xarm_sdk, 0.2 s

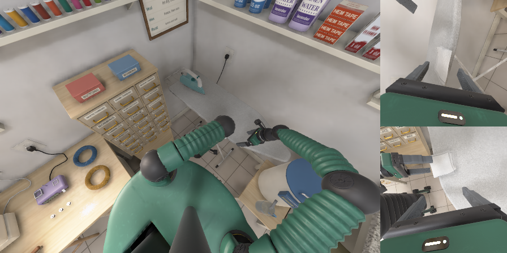R 557 10 991, 2 37 -93, 100 -5 0, 110. L 519 158 896, 93 -5 -37, -37 2 -93, 85. Base. Head 43 62. Camera 82 44 1764, 34 32 -88, 69 -73 0
right.set_servo_cartesian([556.8, 9.7, 991.4, 179.9, -21.7, 87.1])
right.set_gripper_position(848)
left.set_servo_cartesian([518.6, 157.5, 895.8, -111.9, 0.0, -93.0])
left.set_gripper_position(656)
base.move(0.0, 0.0, 0.0)
head.move(43.4, 61.8)

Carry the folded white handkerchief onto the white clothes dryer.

right.set_servo_cartesian([556.8, 9.9, 991.4, 179.9, -21.7, 87.1])
left.set_servo_cartesian([533.1, 156.7, 892.2, -110.3, 0.0, -93.0])
base.move(-0.1, -0.2, 0.0)
